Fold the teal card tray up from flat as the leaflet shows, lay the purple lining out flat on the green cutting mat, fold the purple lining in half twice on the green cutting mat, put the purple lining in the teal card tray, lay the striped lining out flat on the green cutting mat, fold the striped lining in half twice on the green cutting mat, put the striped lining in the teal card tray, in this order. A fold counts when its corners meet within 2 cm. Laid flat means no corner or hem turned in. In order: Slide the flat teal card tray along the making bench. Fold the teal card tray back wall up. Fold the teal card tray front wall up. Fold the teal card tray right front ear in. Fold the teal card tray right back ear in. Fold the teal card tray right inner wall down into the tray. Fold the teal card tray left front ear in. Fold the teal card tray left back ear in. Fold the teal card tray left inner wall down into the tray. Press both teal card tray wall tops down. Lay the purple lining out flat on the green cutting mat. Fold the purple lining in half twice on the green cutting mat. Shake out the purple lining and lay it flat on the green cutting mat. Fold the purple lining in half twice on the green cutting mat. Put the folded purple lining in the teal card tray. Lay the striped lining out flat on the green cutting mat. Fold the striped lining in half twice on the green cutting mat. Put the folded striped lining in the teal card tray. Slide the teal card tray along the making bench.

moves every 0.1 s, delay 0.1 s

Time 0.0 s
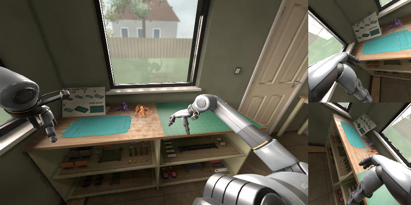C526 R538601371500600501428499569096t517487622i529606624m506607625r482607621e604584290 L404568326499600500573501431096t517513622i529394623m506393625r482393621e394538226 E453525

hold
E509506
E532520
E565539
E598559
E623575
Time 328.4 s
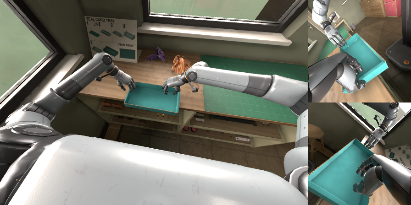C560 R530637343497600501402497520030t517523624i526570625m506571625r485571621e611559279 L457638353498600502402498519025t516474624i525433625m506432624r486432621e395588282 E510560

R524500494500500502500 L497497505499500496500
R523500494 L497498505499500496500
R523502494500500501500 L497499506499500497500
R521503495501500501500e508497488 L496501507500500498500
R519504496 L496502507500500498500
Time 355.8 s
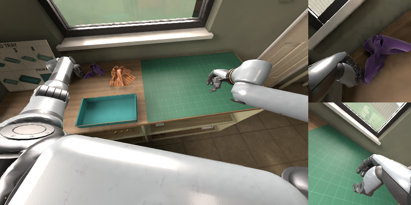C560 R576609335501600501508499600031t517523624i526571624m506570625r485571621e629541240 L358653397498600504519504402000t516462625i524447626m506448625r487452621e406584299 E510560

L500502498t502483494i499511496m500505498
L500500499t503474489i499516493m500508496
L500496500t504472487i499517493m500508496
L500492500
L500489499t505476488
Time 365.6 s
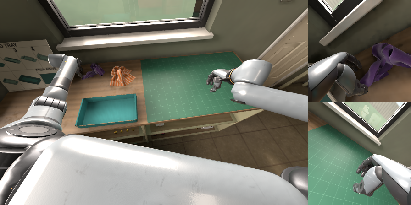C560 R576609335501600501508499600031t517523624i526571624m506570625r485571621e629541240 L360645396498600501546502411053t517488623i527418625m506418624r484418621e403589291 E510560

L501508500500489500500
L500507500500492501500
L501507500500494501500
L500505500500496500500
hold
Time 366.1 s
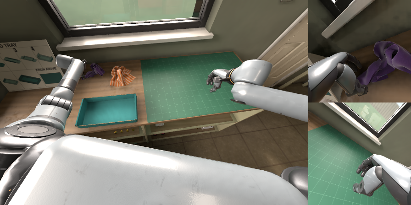C560 R576609335501600501508499600031t517523624i526571624m506570625r485571621e629541240 L360649396498600501561502421054t517488623i527418625m506418624r484418621e406591293 E510560

hold
hold
L500502500
L500507500
L500509500
L501509500
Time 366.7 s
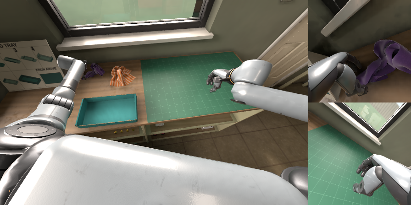C560 R576609335501600501508499600031t517523624i526571624m506570625r485571621e629541240 L360651397498600501562502422054t517488623i527418625m506418624r484418621e407591294 E510560

L501508500
L500506499
hold
hold
hold
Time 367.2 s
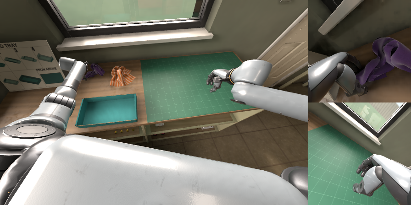C560 R576609335501600501508499600031t517523624i526571624m506570625r485571621e628541240 L360653397498600501562502422053t516488623i527418625m506418624r484418621e408591296 E510560

L500505499t501501501
hold
Lt502501501
hold
Lt501496500i500505500m500505500r500505500
L500505499
Li500505500m500505500r500505500
L499504500t501495500i500505500m500505500r500505500
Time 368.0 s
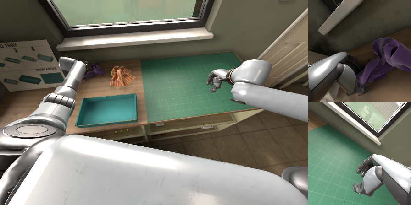C560 R576609335501600501508499600031t517523624i526571624m506570625r485571621e628541240 L360653397498600500562502422049t516487624i526421625m506422624r485421621e408591295 E510560

Li500505500m500505500r500505500
Li500505500m500504500r500505500
Li500504500m500504500r500505500
Lt501494499i500504500m500504500r500505500
Li500504500m500504500r500505500
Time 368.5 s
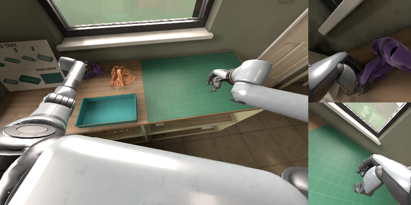C560 R576609335501600501508499600031t517523624i526571624m506570625r485571621e628541240 L360653397498600500562501422041t516487624i526429625m506429624r485429621e408591295 E510560

Lt501493500i500504500m500504500r500505500
Lt500494500i500504500m500504500r500505500
Lt500494500i500505500m500504500r500505500
Lt500493500i500505500m500504500r500505500
Lt501493500i500505500m500504500r500505500
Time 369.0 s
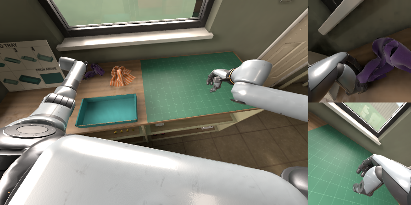C560 R576609335501600501508499600031t517523624i526571624m506570625r485571621e628541240 L360653397498600501562502422031t516483624i525435625m506435624r486437621e408591295 E510560

Lt501492500i500505500m500504500r500505500
Lt501492500i500505500m500505500r500505500
Lt501491500i500505500m500505500r500505500
Lt500490499i499505500m500505500r500505500
Lt500490499i499505500m500505500r500505500
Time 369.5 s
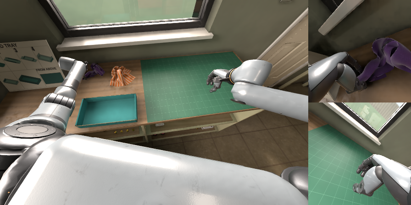C560 R576609335501600501508499600031t517523624i526571624m506570625r485571621e628541240 L360653397498600501562502422021t516478624i525442625m506441624r487444621e408591295 E510560

Lt500490499i499506500m500505500r500505500
Li499506500m500505500r500505500
Lt501493500i499507499m500505500r500504500
Lt501493500m500505500
Lt501493500m500505500
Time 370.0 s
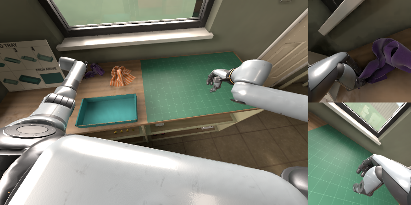C560 R576609335501600501508499600031t517523624i526571624m506570625r485571621e629541240 L360653397498600501562502422004t516469624i524449625m506448625r487451621e408591295 E510560

hold
Lt501491498i500504499m500503499
Lt501487496i499508497m500504497
L499504499t502484495i499509496m500505497
hold
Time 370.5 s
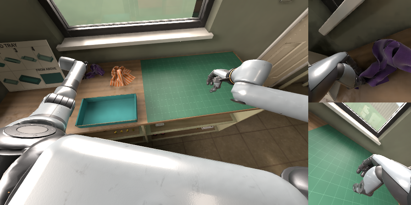C560 R576609335501600501508499600031t517523624i526571624m506570625r485571621e628541240 L360653397498600501562502422001t516468625i524451625m506451625r487452621e408591295 E510560

L499504499
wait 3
L499503499t502481494i499509496m500506497
L499502499t503472490i499514494m500508496
L499501499t504466486i499517492m500510494
L499499499
L500497499i499518492
L500495499
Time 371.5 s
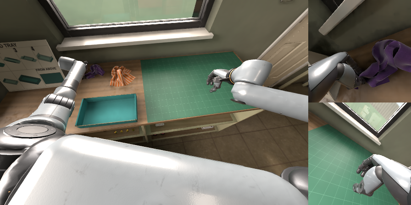C560 R576609335501600501508499600031t517523624i526571624m506570625r485571621e629540240 L360652396498600501562502422000t516467624i524450625m506451625r487452621e408591294 E510560

L500493500
L501492500
L503488498
L504484496
L505483495
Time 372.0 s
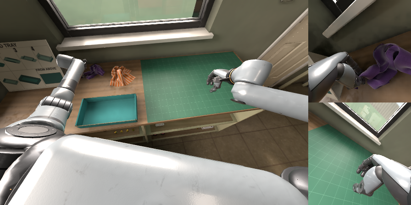C560 R576609335501600501508499600031t517523624i526571624m506570625r485571621e629540240 L361648396498600501562502422000t516467624i524450625m506451625r487452621e406592292 E510560

L506484495
L508485494500501500500
L510486494501502501500
L511487493502502501500
L512487492502503501500
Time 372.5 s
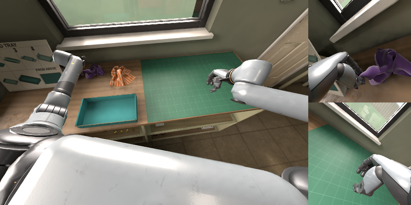C560 R576609335501600501508499600031t517523624i526571624m506570625r485571621e629540240 L365639393497600502561504421000t516467624i524450625m506451625r487452621e402594285 E510560

L512488491502503502500
L511489492502503502500
L512489492502503501500
L512488492502503501500
L512488492502504502500
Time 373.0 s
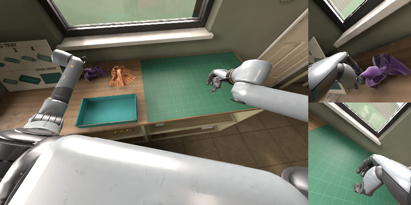C560 R576609335501600501508499600031t517523624i526571624m506570625r485571621e629540240 L372633388494600507556509418000t516467624i524450625m506451625r487452621e399597277 E510560

L512489491502504502500
L512489491502503501500
L511490492502503501500
L506493496
L502498499
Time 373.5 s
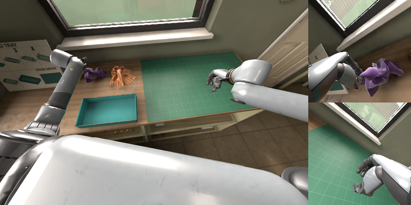C560 R576609335501600501508499600031t517523624i526571624m506570625r485571621e629541240 L378627384491599511551514415000t516467624i524450625m506451625r487452621e397599270 E510560

hold
hold
hold
hold
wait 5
Re501510498
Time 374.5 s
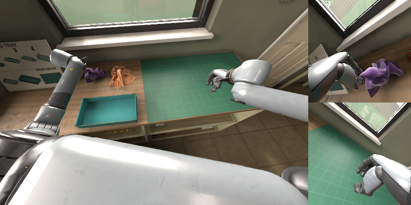C560 R576609335501600501508499600031t517523624i526571624m506570625r485571621e629540240 L378627384491599511551514415000t516467624i524450625m506451625r487452621e397599269 E510560

Re502516497 Le498498498
Re502517497
Re502518497
Re501520498
Re500522497
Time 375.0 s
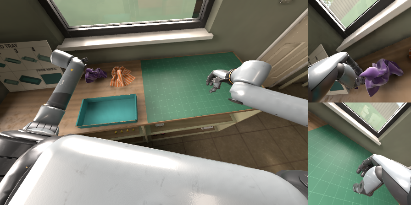C560 R576610335501600501508499600031t517523624i526571624m506570625r485571621e629549239 L378628384491599511551514415000t516467624i524450625m506451625r487452621e397599269 E510560

Rt500496500i500503500m500504500r500503500e499521498 L500497499501500500500
R500499499t500491500i501509500m500509500r499509500 L502490496502501501500
R500499498502499500500t500488500i501512500m500513500r499511500 L503483493502502501500
R499499497503498500500t500490500r499510500 L504478490503503501500
R499498498503498501500m500505500 L505474489504504502500
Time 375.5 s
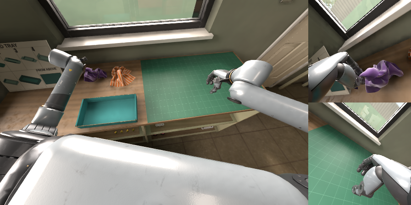C560 R576610334501600502508498600046t517516624i526579625m506579625r485579621e629555237 L379624383490599513549516415000t516467624i524450625m506451625r487452621e396598267 E510560

R500498498503498501500r500502500 L506471487505505502500
R499497498504497501500 L506468486506505502500
R499497497504497501500 L507466485506505502500
R499498497504497501500 L508464484505505503500
R500498497504497501500 L508463484505506503500
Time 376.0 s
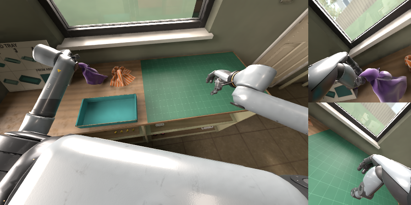C560 R576609334499600508503492600057t517510624i527583624m506583625r484584621e630552233 L382607376488596524541527413000t516467624i524450625m506451625r487452621e392597258 E510560

R500497497504497501500 L508463485506506502500
R500498497504497501500 L508463486507505502500
R499498497504497500500 L508463487507505502500
R499498497504498500500 L509462488507506502500e494495492
R500498497504498501500 L510462489507506502500
